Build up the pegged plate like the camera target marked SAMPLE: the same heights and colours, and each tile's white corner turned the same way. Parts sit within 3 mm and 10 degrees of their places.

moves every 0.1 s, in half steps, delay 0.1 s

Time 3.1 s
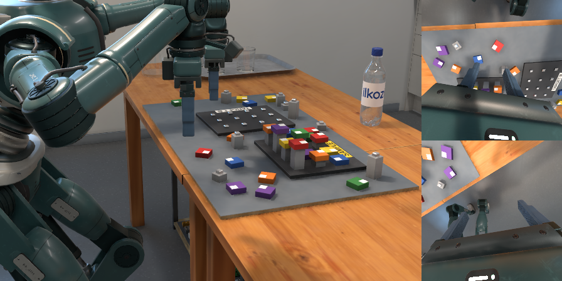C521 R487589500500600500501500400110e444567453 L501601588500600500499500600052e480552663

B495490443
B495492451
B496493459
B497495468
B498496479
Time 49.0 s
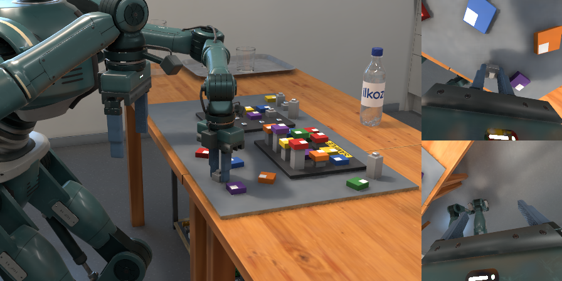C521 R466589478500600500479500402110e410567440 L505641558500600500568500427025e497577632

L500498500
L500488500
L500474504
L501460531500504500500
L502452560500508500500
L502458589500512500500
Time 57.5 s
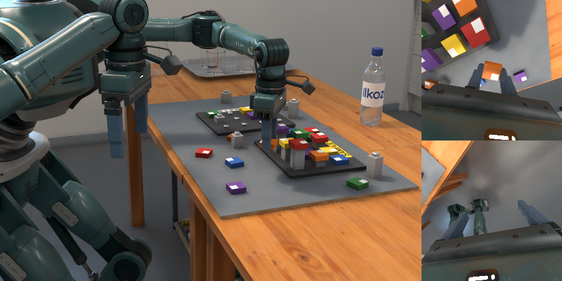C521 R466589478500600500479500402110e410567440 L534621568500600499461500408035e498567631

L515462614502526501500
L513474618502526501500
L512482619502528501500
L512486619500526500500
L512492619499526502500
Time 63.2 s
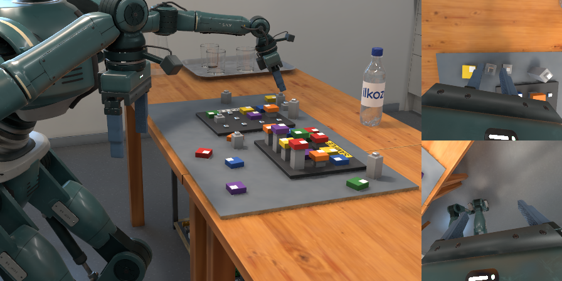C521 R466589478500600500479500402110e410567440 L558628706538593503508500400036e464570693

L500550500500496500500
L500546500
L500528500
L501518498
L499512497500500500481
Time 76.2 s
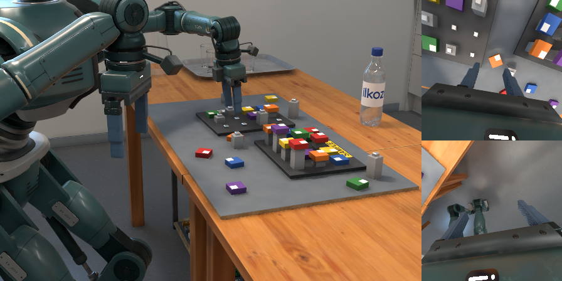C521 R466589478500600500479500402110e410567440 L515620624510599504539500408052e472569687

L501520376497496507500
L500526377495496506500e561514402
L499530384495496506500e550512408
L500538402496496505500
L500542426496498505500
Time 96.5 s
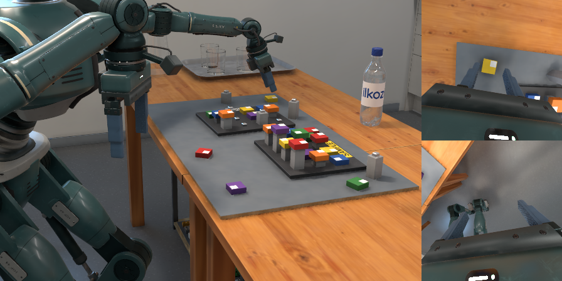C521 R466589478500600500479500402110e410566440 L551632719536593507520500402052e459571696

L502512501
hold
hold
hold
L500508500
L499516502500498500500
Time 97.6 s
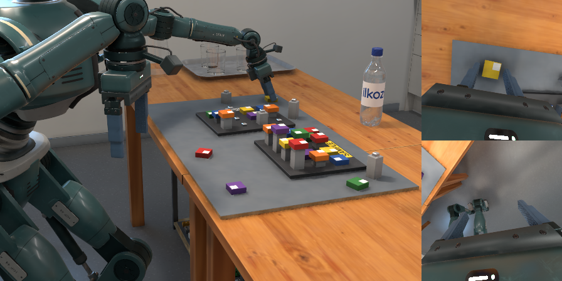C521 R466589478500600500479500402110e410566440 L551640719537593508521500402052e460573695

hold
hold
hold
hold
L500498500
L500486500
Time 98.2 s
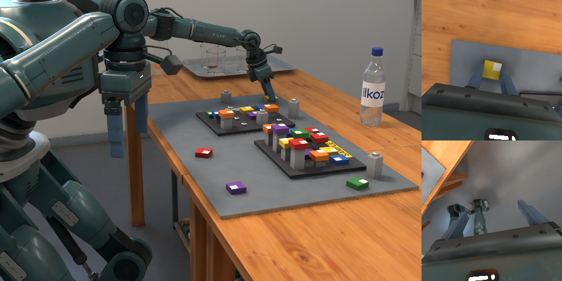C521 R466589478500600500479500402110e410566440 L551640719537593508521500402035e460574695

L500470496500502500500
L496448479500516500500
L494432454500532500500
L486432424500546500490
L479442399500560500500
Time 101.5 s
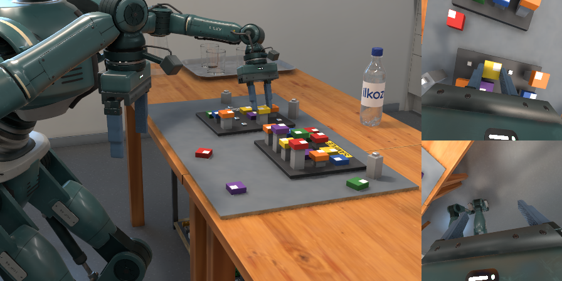C521 R466589478500600500479500402110e410566440 L537629651513593465406500466039e460571695

hold
L500492500
L500480500
L501460503500498500500
L505434504500496500500
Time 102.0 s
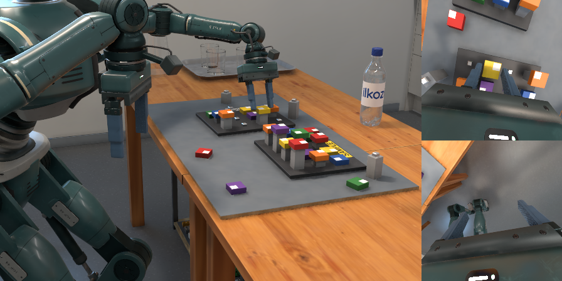C521 R466589478500600500479500402110e410566440 L538627651513593465406500466043e460571695

L524430520504480502500
L556446547508456506500
L580474566511438509500
L589500570513432510500
L584522566513436510500
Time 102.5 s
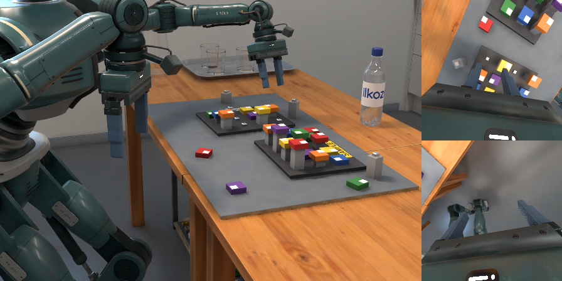C521 R466589478500600500479500402110e410566440 L548613660518595474420499440043e466568692

L571538558509444509500
L549542542506456507500
L525538522505474504500
L509524509504490500500
L503512503503496499500
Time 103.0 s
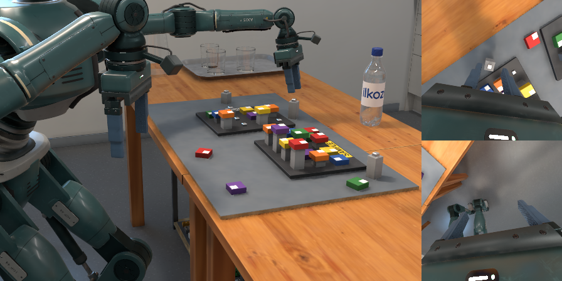C521 R466589478500600500479500402110e410566440 L564621673518598489454499411043e479570680

hold
hold
hold
L500528500500504500500
L500554500
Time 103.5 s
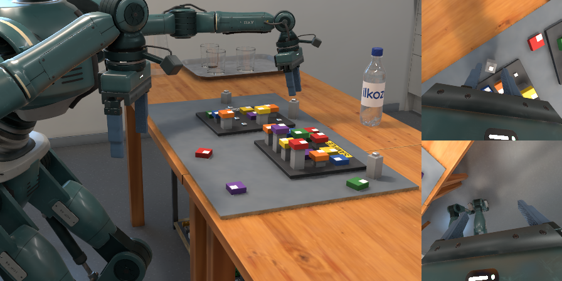C521 R466589478500600500479500402110e410566440 L564623673519598491456500410043e479570680

L500550500500502500500
L500530500500502500500
L501518498
L501512498500500500474
hold
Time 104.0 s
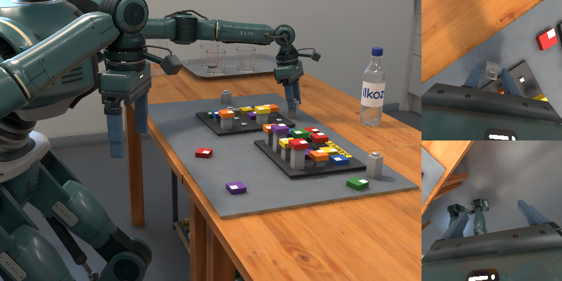C521 R466589478500600500479500402110e410566440 L564633673518598490454500411043e479574678

hold
hold
hold
hold
L500498500500500500492
L500488500
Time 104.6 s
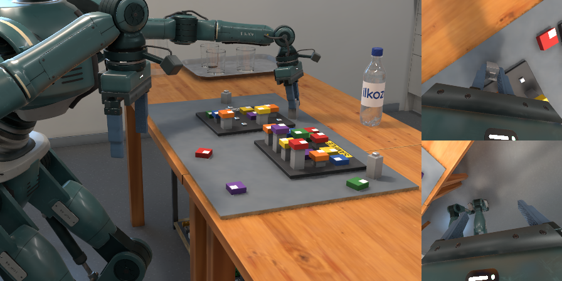C521 R466589478500600500479500402110e410566440 L564633673518598490454500411025e479574678

L498472499500498500500
L493450490500486500500
L484432477500470500500e483468523
L471434463500450500500e474470530
L460450452500436500500e474476528
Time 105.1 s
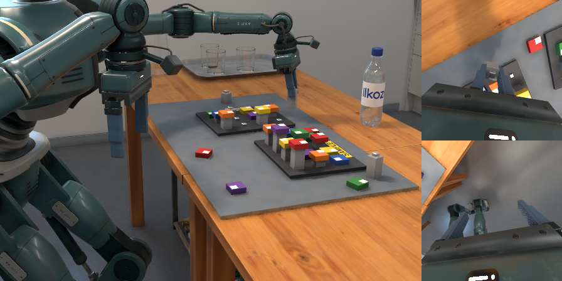C521 R466589478500600500479500402110e410566440 L562621670520598494469500405025e477570682

L458472446500430500500e481488518
L460494447499432502500
L469524458497442501500
L479546469497456501500
L489544484500476500500
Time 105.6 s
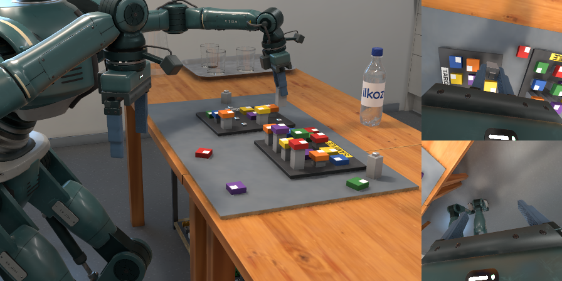C521 R466589478500600500479500402110e410566440 L552620657520598506527500404025e473567686

L498532495500492500500
L500516500
L500506500
hold
hold
L502504501
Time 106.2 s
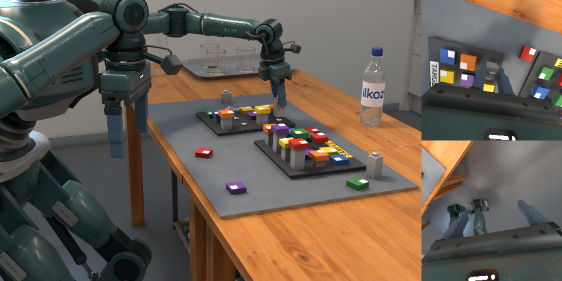C521 R466589478500600500479500402110e410566440 L551625656520598507534500406025e473570685

L502508501500498500500
L502516501
L500522500
L500520500
L500514500
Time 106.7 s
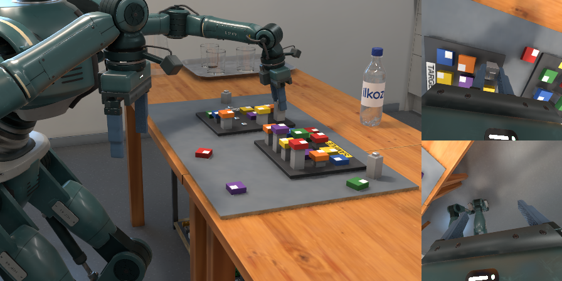C521 R466589478500600500479500402110e410566440 L551629656520598507534500406025e473571685

hold
hold
L500502500500500500514
L500502500500500500508
hold
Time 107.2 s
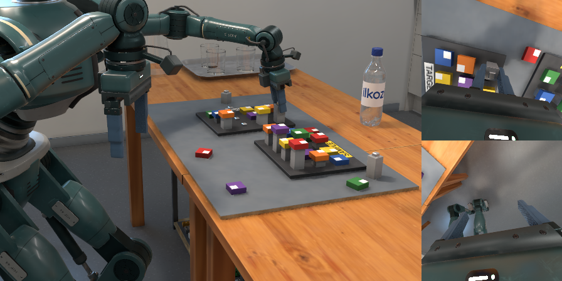C521 R466589478500600500479500402110e410566440 L551630656520598507534500406030e473571685

hold
L500494500
L500480500
L500458500
L498432499
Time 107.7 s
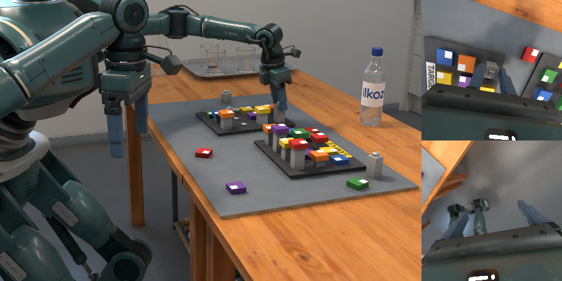C521 R466589478500600500479500402110e410566440 L551627656520598507534500406033e473571685

L481426483499506502519
L454440451499518506500
L434464427499524508500
L424484416499524508500e495490506
L418498413498524510500e499492502
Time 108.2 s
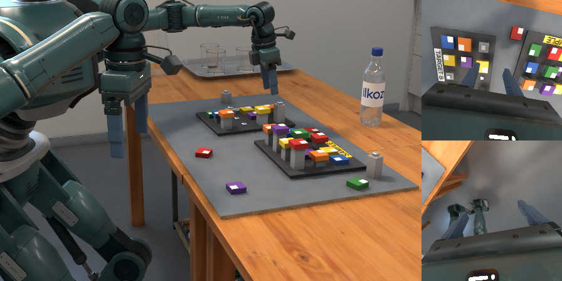C521 R466589478500600500479500402110e410566440 L541613644517598504522500402052e472567687

L416506412498524510500
L417514411498524510500
L419520411500524509500
L421524412500524509500
L422530415499524508500
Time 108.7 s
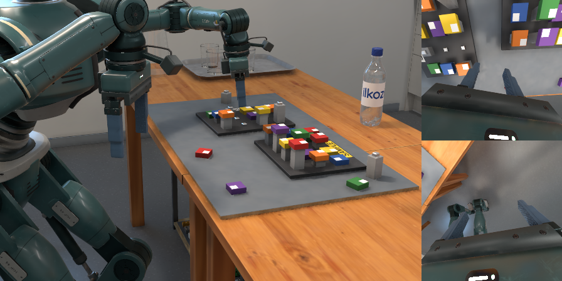C521 R466589478500600500479500402110e410566440 L519615620510599501499501400052e474567685

L423538417500524511500
L425544418500524509500e537514457
L434550427500522509500
L446556443501520507500
L464554462499516506500
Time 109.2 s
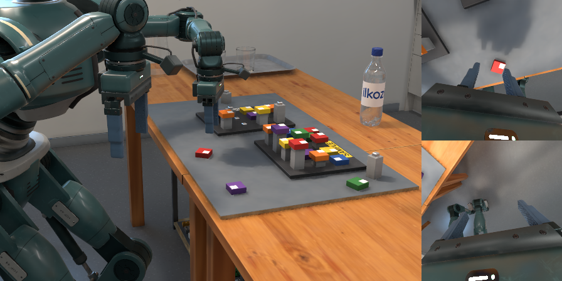C521 R466589478500600500479500402110e410566440 L499627599502600500477500403052e483571674

L482542481
L496526494500502500500
hold
hold
hold
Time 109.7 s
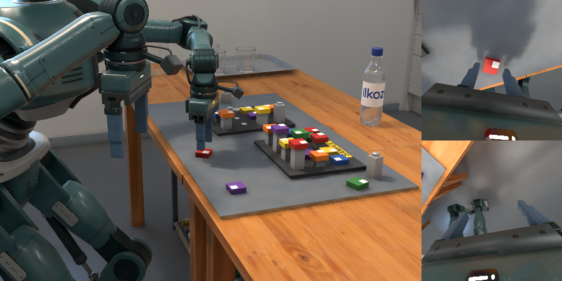C521 R466589478500600500479500402110e410566440 L496635595500600500472500404052e486576670

L497512501499502502500
L497522503
L497526503500502500500
L497524501
L500518500
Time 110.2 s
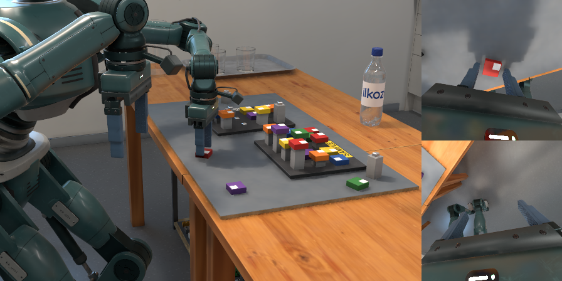C521 R466589478500600500479500402110e410566440 L495639596500600500471500404052e485577670

L502510501500500500475
L500506500
L500502500
hold
hold
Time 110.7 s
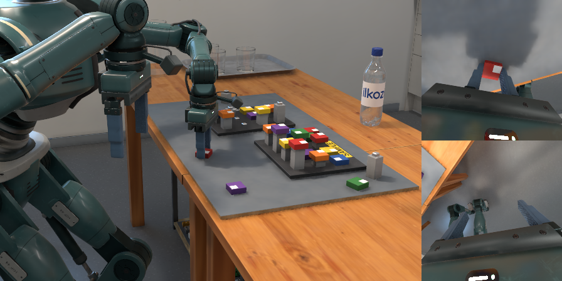C521 R466589478500600500479500402110e410566440 L495642596500600500471500404036e485579670

hold
L500498500
L500486500
L501472503500502500500
L504452515500518500500
L507440534500538500500
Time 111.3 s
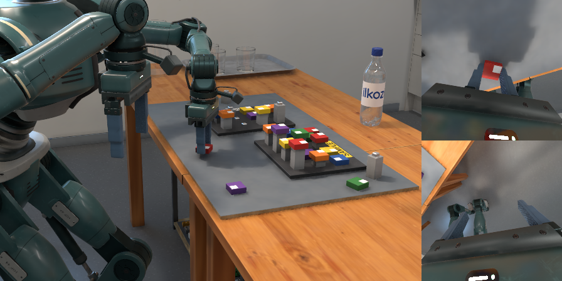C521 R466589478500600500479500402110e410566440 L496637596500600500468500405035e485577670

L514442557500558500500
L519452574500570500500
L522464584500576500500
L522472589502578501500
L523480591502578501500
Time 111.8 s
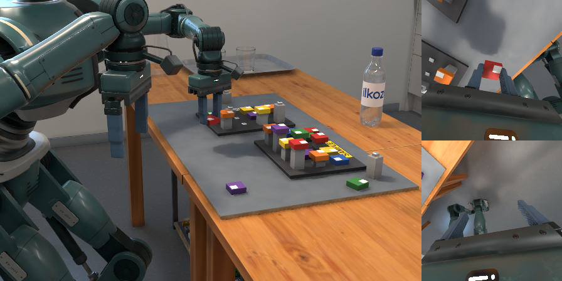C521 R466589478500600500479500402110e410566440 L500624615500600500420500440035e475570684

L524484589500578500500
L524488589500580500500
L525490590500580500500
L525496590502578501500
L522502589502578501500
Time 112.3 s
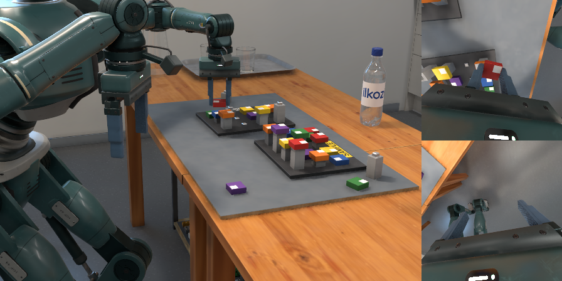C521 R466589478500600500479500402110e410566440 L507620639500600499400500509035e459567696

L520506588501578498500
L523508587501578498500
L522512582500580500500
L520518577500578500500
L517524565501570498500
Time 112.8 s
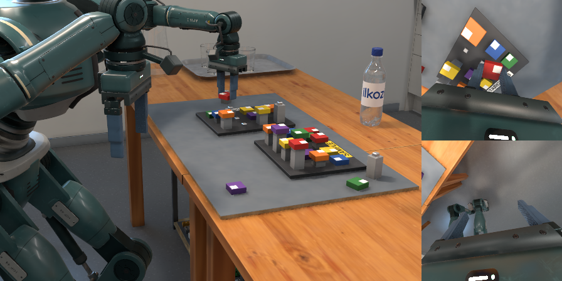C521 R466589478500600500479500402110e410566440 L512623663499600499432500573035e449567701

L514526548503560499500
L508526530502540501500
L503524512500522500500
L500514504
hold
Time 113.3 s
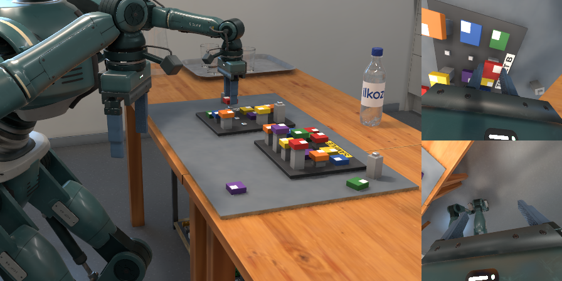C521 R466589478500600500479500402110e410566440 L515629672500600500466500594035e446567702

L500500500
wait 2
L500504500500502500500
L500508500500504500500
L500516500
L500522500
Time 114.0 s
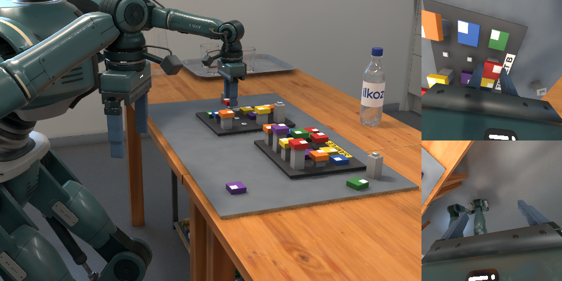C521 R466589478500600500479500402110e410566440 L515631672500600500467500595035e446567702

L499518502
L499512502
L500506500
hold
hold
L500502500500500500515
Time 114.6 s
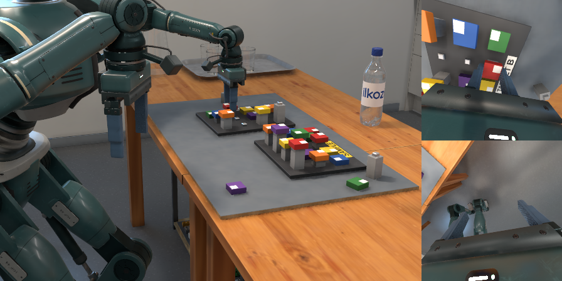C521 R466589478500600500479500402110e410566440 L515634673500600500467500595035e447568702

L500502500500500500508
hold
hold
L500492500
L500478500
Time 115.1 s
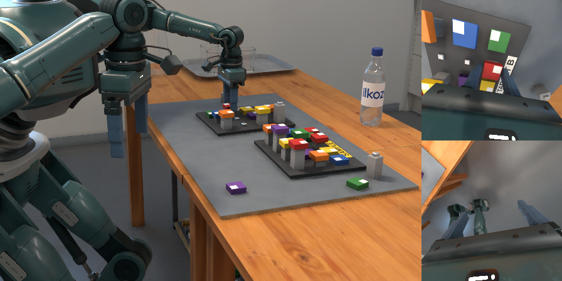C521 R466589478500600500479500402110e410566440 L515634673500600500467500595043e447568702

L501458507500496500500
L500436520500490500500
L499434548500478500500
L496452588500464500500
L494478616500456500500
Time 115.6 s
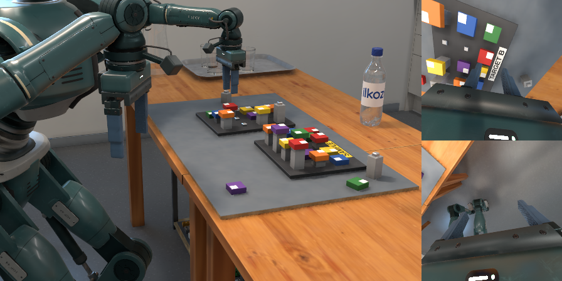C521 R466589478500600500479500402110e410566440 L515621680500600500456500590043e444566703

L492498626500452500500
L494514618500454500500
L495530601500458500500
L496536573502468501500
L498534539502480501500
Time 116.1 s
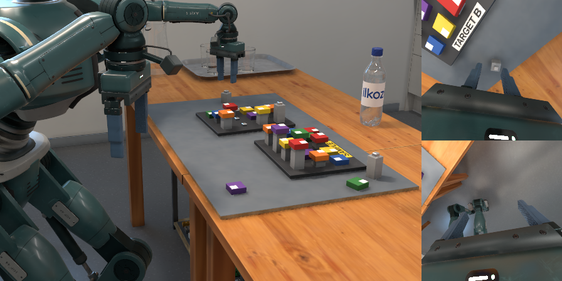C521 R466589478500600500479500402110e410566440 L513623711500600499423500564043e438565704

L501524513
L498512504500498500500
hold
hold
hold
L501504498
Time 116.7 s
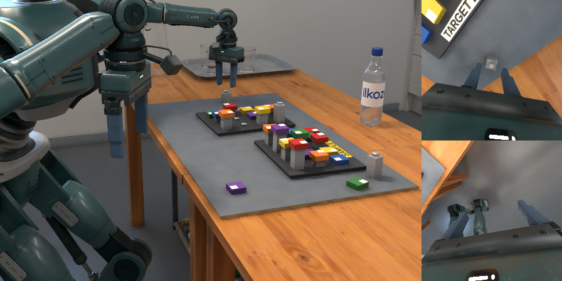C521 R466589478500600500479500402110e410566440 L512627714500600499420500559043e438565704

L501510498500498500500
L501530498
L501548498
L500546500
L500530500
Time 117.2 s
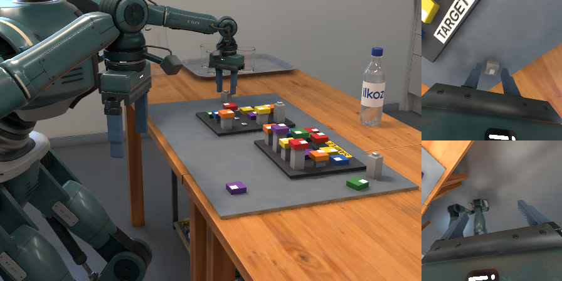C521 R466589478500600500479500402110e410566440 L513635713499600500419500559043e439566704

L500516500
L500510500
hold
hold
L500500500500500500474
